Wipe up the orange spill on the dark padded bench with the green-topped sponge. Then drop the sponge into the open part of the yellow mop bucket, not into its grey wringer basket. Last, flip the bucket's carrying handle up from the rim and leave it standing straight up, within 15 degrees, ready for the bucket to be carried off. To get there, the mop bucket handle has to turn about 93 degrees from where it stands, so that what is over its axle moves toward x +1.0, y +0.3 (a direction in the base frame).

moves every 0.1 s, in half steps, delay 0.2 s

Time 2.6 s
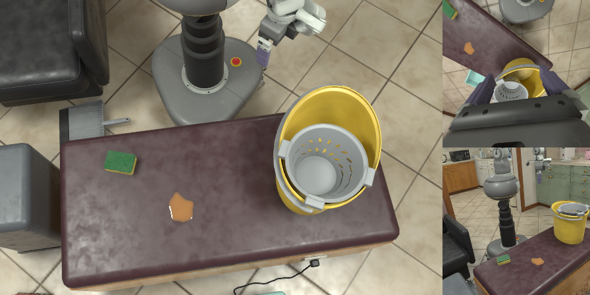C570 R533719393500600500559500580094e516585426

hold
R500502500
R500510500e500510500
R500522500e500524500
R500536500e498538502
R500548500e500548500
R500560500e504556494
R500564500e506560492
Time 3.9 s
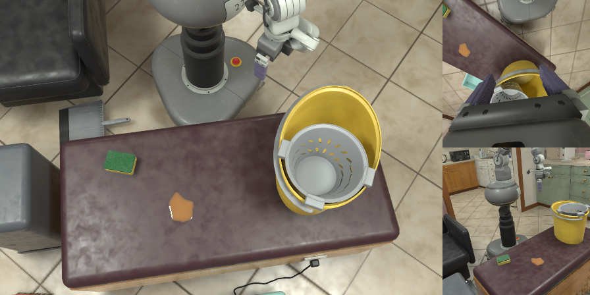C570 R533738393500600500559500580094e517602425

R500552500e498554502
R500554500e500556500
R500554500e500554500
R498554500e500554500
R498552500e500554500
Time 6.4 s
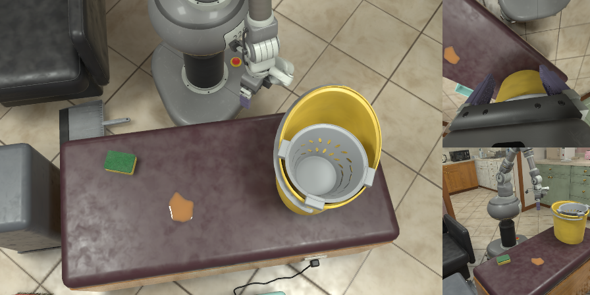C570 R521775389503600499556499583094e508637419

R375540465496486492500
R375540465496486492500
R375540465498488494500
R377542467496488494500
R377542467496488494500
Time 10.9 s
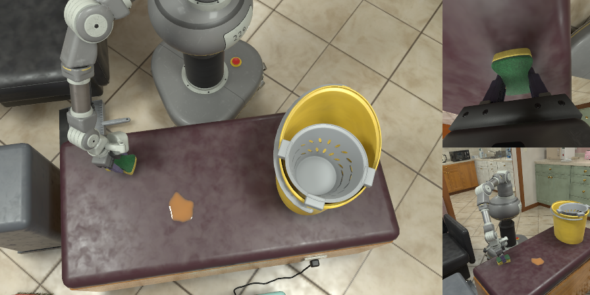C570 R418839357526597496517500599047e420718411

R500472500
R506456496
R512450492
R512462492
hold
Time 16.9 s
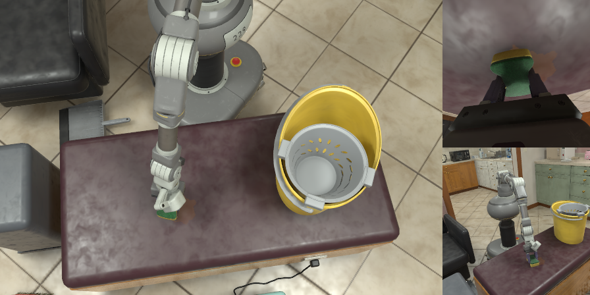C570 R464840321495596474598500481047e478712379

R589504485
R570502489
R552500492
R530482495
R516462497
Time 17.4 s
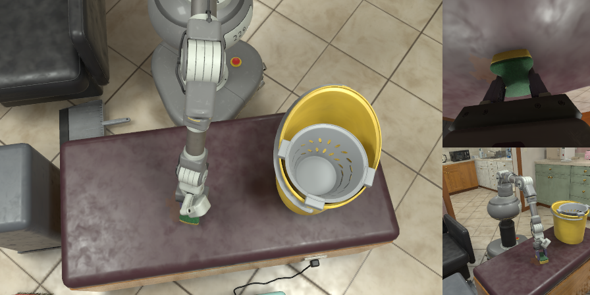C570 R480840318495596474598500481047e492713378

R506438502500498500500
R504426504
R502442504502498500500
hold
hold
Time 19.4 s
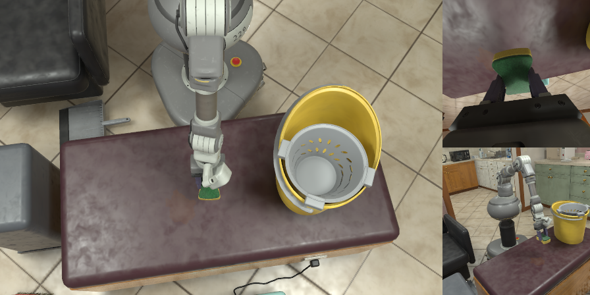C570 R495805335502597474600500509047e493672387

R564412598502464500500
R564410596502464500500
R566412596502462500500
R572414591502462500500
R577416587502460500500
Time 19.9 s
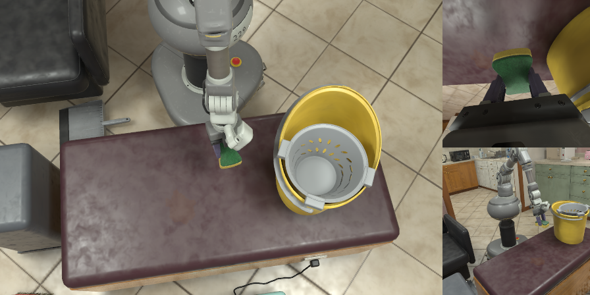C570 R508786355509596475594501535047e495652401

R589420581502460500500
R599424574502458500500
R612432562502458500500
R622440551502458498500
R630448539502460498500
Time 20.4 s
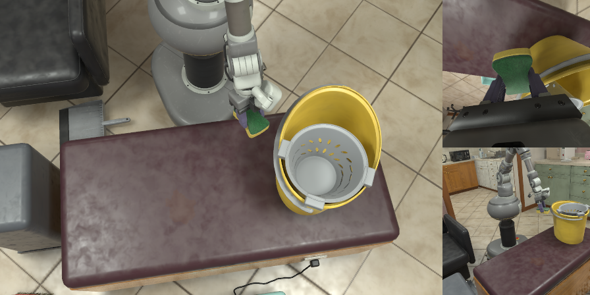C570 R527770372515597479579501561047e502637418

R635456529502460498500e553490536
R639464519502460500500e561500524
R643470510500462500500e560510512
R642474504500464500500e554516502
R642476504500464498500e552522496
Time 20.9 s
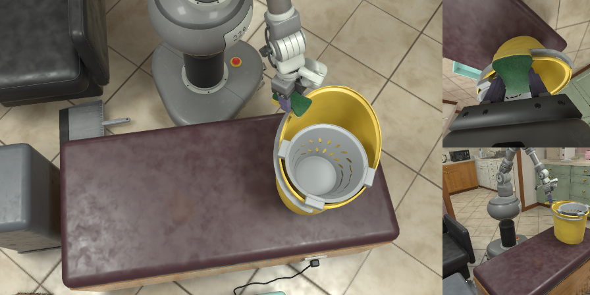C570 R555761378521597485558500581047e513635425

R640478505500464498500e554526490
R632486505500464498500
R600508504500474498500
R560530502500484498500
R524532501
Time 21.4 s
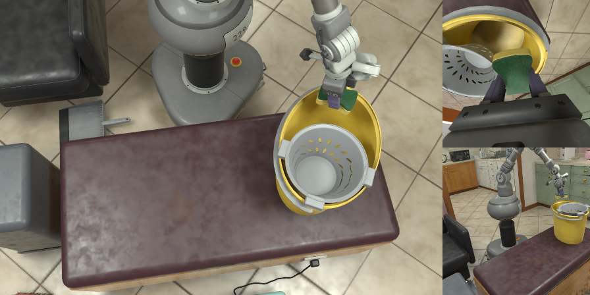C570 R584757379524597491536500593047e525641423

hold
hold
hold
hold
R500526500
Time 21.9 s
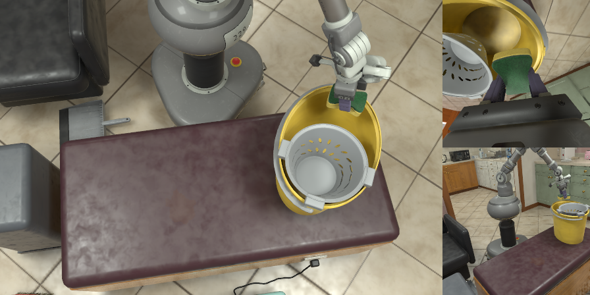C570 R587761379525597492533500594047e527644421

R500552500500500500527
R500572500
R500566500
R500544500
hold
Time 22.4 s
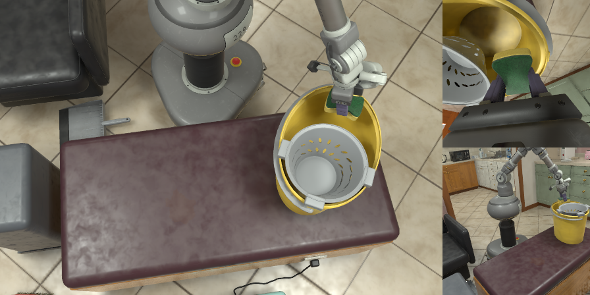C570 R587771379525597492533500594047e531649417

hold
R498500500
hold
hold
hold
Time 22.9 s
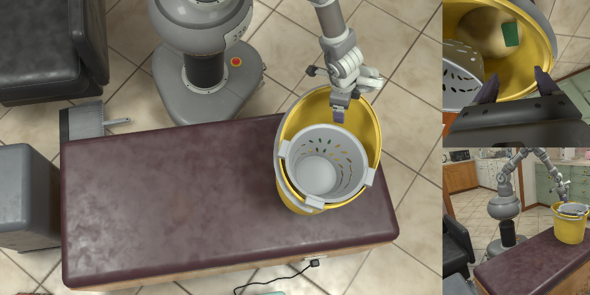C570 R587774379525597492533500594074e532651415

R500472500
R498446500498500498460
R478422497496500492460
R452420492495500486460
R419444483495500482500
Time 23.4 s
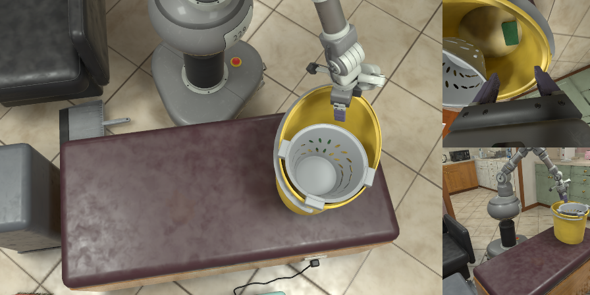C570 R587767379526596491533500594074e528646418

R397472480495500480500
R383500479493500480460
R379508477493500480460
R377510477493500480500
R377512477493500478500
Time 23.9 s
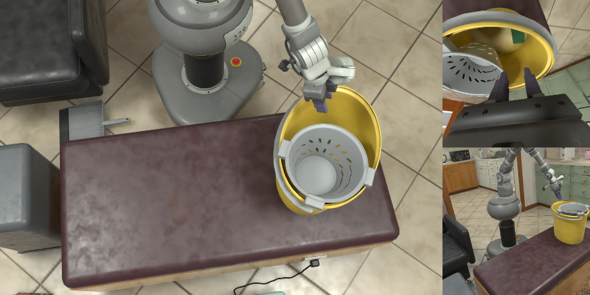C570 R566761375539591486533500594034e503640414

R379516479493500478500
R381524479493500476500
R393542482493500474500
R407564486491500474500
R436588492491500474500
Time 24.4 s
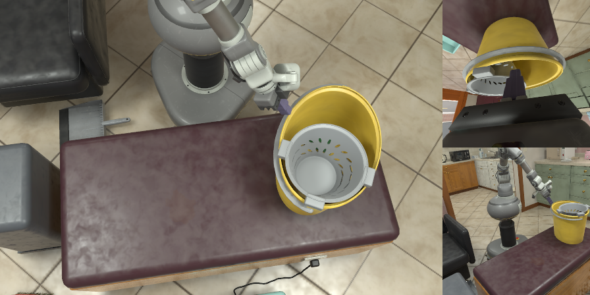C570 R541765370553583481533500594000e465650407

R462600497491502476500
R482592501493502480500
R490574502495502486500
R494544502498500492500
R498520502
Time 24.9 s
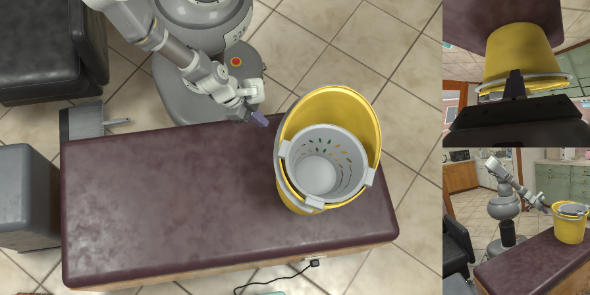C570 R532784369565572476534500594000e440678401

hold
hold
R516516495
R532532489
R547534484
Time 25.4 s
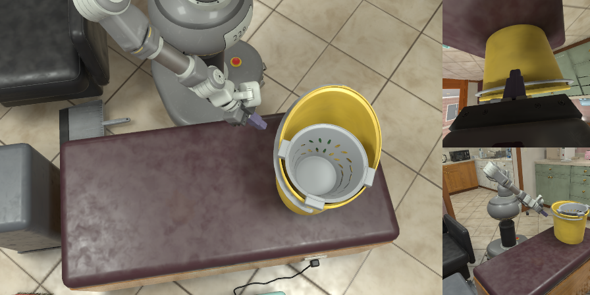C570 R532786369567571476533500594000e438683400

R547522482
R540500486
R526482491
R514458495
R504438500
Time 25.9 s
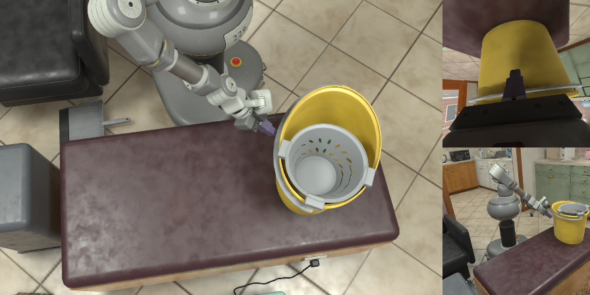C570 R541790366567571477533500594000e447686393

R502426500
R502422500
R514424495502500506500
R526424489505500514500
R540422486507500522500
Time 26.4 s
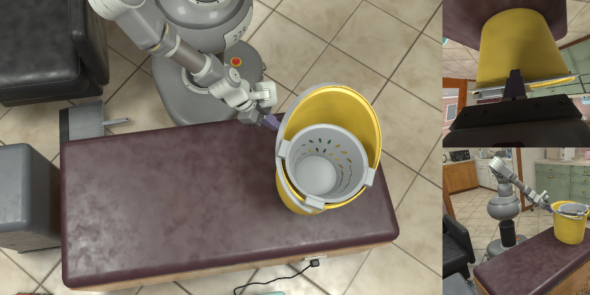C570 R542776366566571476534500594000e449672398

R549420484509500524500
R555420482509500526500
R561424478509500526500
R569430475509500526500
R575438473509500524500
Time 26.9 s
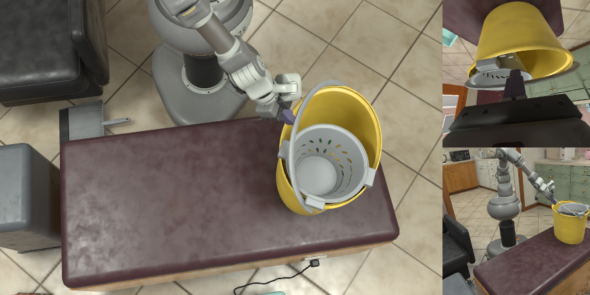C570 R551760362553583481533500594000e474648406

R577450473507500524500
R575460473507500524500
R567472475505500522500
R559482480505500518500
R543490484502500512500
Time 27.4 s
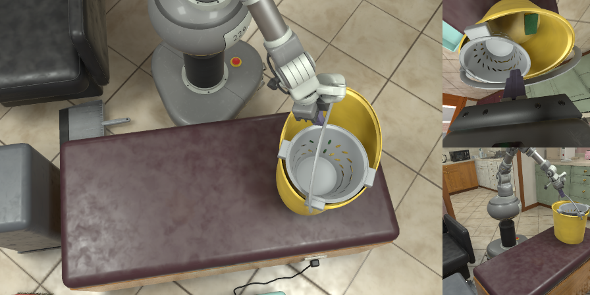C570 R567749357538592487533500594000e499642411

R530496489502500508500
R514498493
R506498498
hold
hold
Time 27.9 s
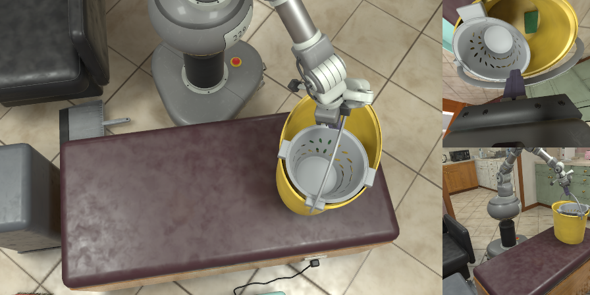C570 R573748354532594489533500594000e507644411

hold
R476498509
R449492518500500500540
R419476529500500500540
R405458534500500500540
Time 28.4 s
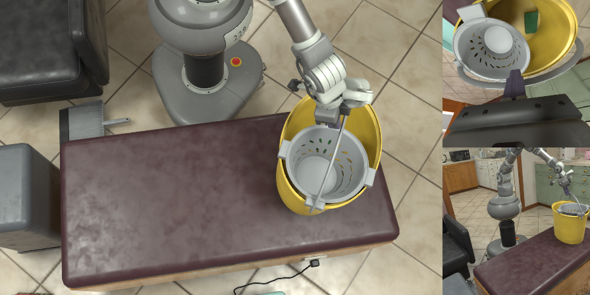C570 R570748355532594488533500594000e505642412

R405442534500500500540
R411434533502500500540
R427438527502500500540
R445452520502500502531
R466470511
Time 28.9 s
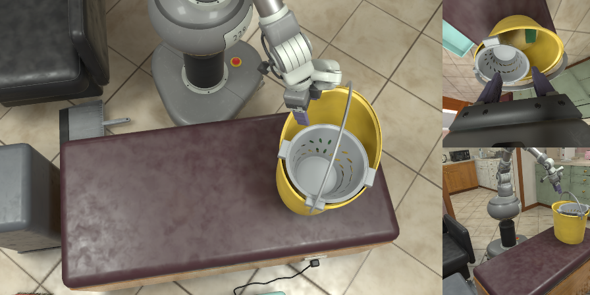C570 R552737362533594488534500594082e492632425

hold
hold
hold
hold
hold
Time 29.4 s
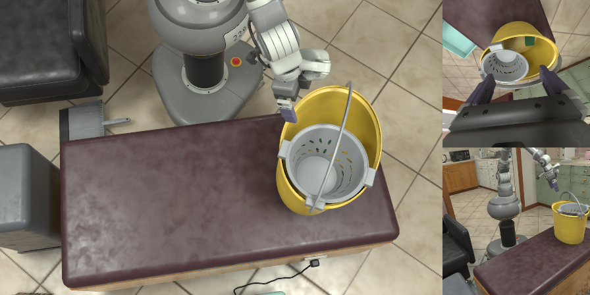C570 R547733364532594489534500594094e490630428

hold
hold
hold
hold
hold
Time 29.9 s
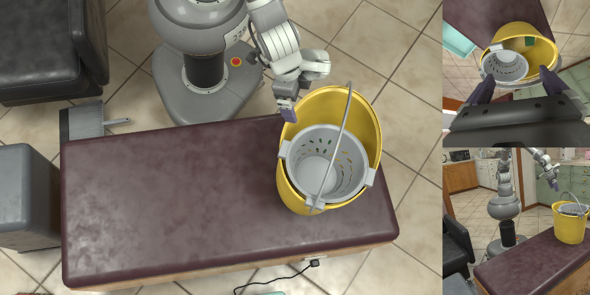C570 R547733363532594489534500594094e490630428

hold
hold
hold
hold
hold
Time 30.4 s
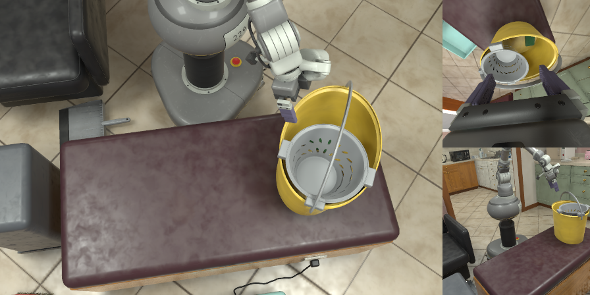C570 R547733363532594489534500594094e490630428

hold
hold
hold
hold
hold
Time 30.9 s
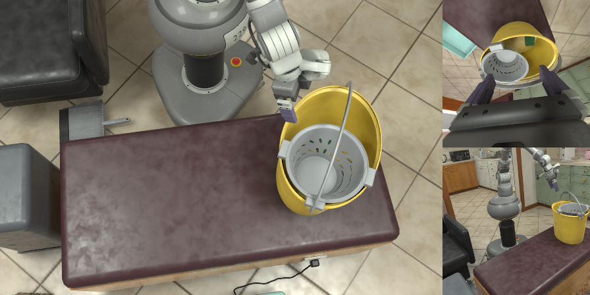C570 R547733363532594489534500594094e490630428

done
